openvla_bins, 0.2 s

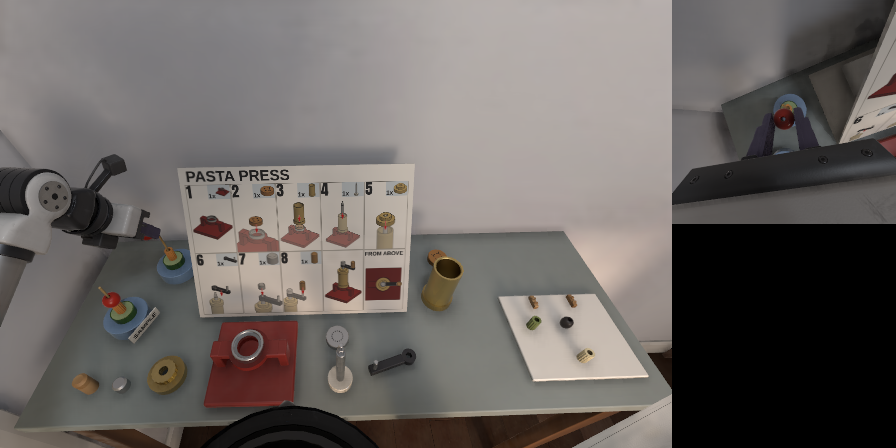R -363 14 619, 7 22 97, 99 10 -9, 28. Base. Camera 1437, 0 -68 -73

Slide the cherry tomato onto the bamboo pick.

129 127 129 128 128 128 58 128 128 128
